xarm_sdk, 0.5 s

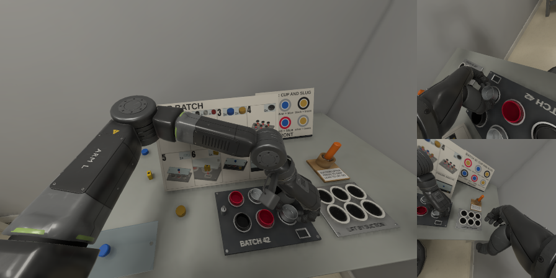R 300 -303 303, 0 0 -100, 100 0 0, 60, tips 15 10 124, 21 85 126, 4 85 125, -12 85 122, -27 83 111. L 370 -127 49, 0 0 -100, 11 99 0, 33, tips 15 -22 124, 24 -68 125, 6 -70 125, -10 -43 57, -22 -42 51. Base. Camera 155 24 462, 72 25 -65, 29 -96 -5
right.set_servo_cartesian([299.8, -303.2, 303.0, -179.9, -0.1, 90.0])
right.set_gripper_position(535)
right.move_thumb(15.1, 9.5, 124.3)
right.move_index(20.9, 84.9, 125.5)
right.move_middle(4.1, 84.9, 125.4)
right.move_ring(-12.4, 84.9, 121.7)
right.move_little(-26.6, 83.2, 110.8)
left.set_servo_cartesian([369.7, -126.6, 49.4, 180.0, -0.2, 173.6])
left.set_gripper_position(288)
left.move_thumb(15.2, -21.8, 124.1)
left.move_index(23.7, -68.5, 125.5)
left.move_middle(6.4, -70.1, 125.0)
left.move_ring(-10.4, -42.8, 56.6)
left.move_little(-22.2, -41.6, 51.5)
base.move(0.0, 0.0, 0.0)

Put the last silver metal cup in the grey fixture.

right.set_servo_cartesian([300.0, -303.2, 303.0, -179.9, -0.1, 90.0])
right.set_gripper_position(533)
right.move_thumb(15.2, 9.2, 124.3)
right.move_index(21.0, 84.5, 125.5)
right.move_middle(4.1, 85.1, 125.4)
right.move_ring(-12.4, 85.3, 121.7)
right.move_little(-27.6, 86.6, 108.7)
left.set_servo_cartesian([370.2, -126.8, 34.7, 180.0, -0.2, 173.6])
left.set_gripper_position(149)
left.move_thumb(18.1, -50.1, 115.2)
left.move_index(21.7, -53.5, 121.5)
left.move_middle(5.4, -55.1, 120.0)
left.move_ring(-10.4, -42.8, 55.6)
left.move_little(-21.3, -41.6, 50.7)
base.move(0.1, 0.1, 0.0)
